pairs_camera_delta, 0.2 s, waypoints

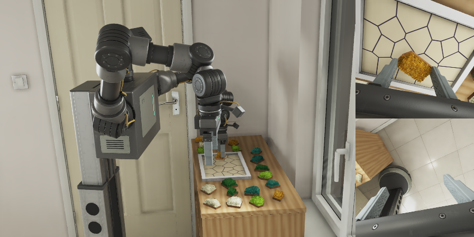R 99 100 1204, 5 95 30, -20 31 -93, 110. L 225 175 2121, 5 95 30, 9 29 -95, 65. Base. Camera 895, -5 -95 -30

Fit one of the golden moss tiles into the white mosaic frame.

R: position x=+0 y=+0 z=+0 | L: position x=-18 y=-11 z=+36 rotation rx=+1.3 ry=+22.0 rz=+6.9 grip=-11 | base forward=+0 left=+0 turn_left=+0.0
